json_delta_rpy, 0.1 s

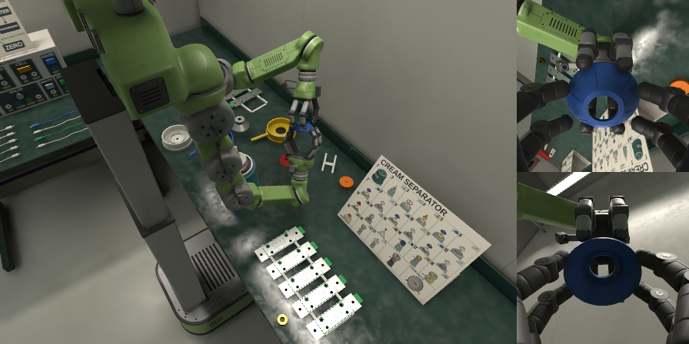R 449 -144 1124, 29 35 89, 47 -86 19, 60, tips 19 -38 146, 18 38 146, -18 37 146, -18 -38 146. L 454 -138 1140, -28 -36 -89, 83 37 -41, 57, tips 19 37 137, 18 -37 137, -18 -37 137, -18 36 137. Base. Camera -136 -773 1919, 34 54 -77, 83 -55 -2

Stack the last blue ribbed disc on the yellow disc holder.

{"right": {"grip": 0.35, "index": {"index_x": 0.0, "index_y": 0.0, "index_z": 1.0}, "middle": {"middle_x": 0.0, "middle_y": 0.0, "middle_z": 1.0}}, "left": {"position": {"x": -0.2, "y": -0.4, "z": -0.7}}}
